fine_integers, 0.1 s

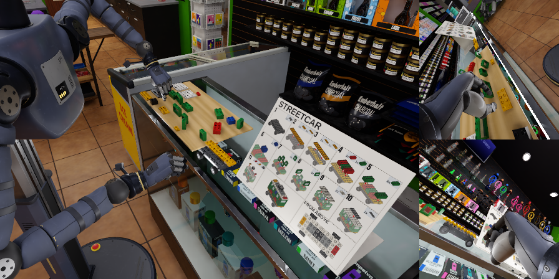R 452 -50 73, 78 37 -50, 45 22 86, 0, tips 21 44 80, 18 47 124, 6 43 74, -10 40 66, -22 39 60. L 326 440 78, 13 9 -99, -55 83 0, 9, tips 15 -29 125, 15 -64 126, 6 -43 75, -10 -40 66, -22 -39 60. Base. Camera 511 -748 674, 2 82 -58, 100 -3 0
45196,-5037,7337,12507,19748,11331,0,2089,4384,8029,1777,4713,12436,573,4320,7447,-1015,4005,6592,-2237,3905,5984,32586,44045,7800,-8600,28656,677,947,1490,-2928,12462,1531,-6412,12554,615,-4339,7471,-1006,-4014,6616,-2165,-3906,5972,0,0,0

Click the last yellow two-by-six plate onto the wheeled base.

45140,-5084,7371,12501,19741,11341,0,2113,4466,7988,1751,4737,12438,572,4321,7439,-1023,4014,6562,-2231,3907,5976,31534,47353,8481,-8687,28949,555,2993,1490,-1428,12462,1531,-7912,12554,607,-4326,7465,-1018,-4033,6651,-2142,-3903,5969,9,0,-3
